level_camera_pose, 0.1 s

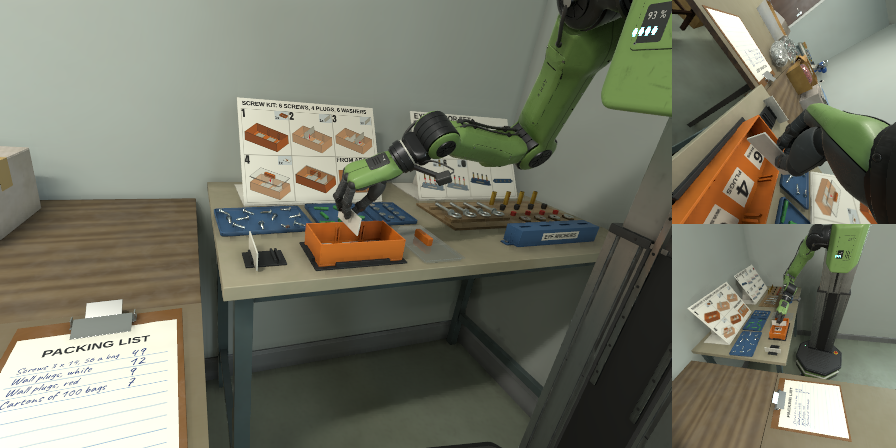R 55 257 712, -25 91 34, -92 -12 -38, 0, tips 15 38 124, 24 52 125, 7 52 125, -11 43 56. Base. Camera 1156, 4 37 93, 99 -11 0
R514564428475591534408488462000t500500500i500500500m500500500r500500500 B500500500

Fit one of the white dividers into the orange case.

R513566429478591536407492464000t501511496i499495498m499495497
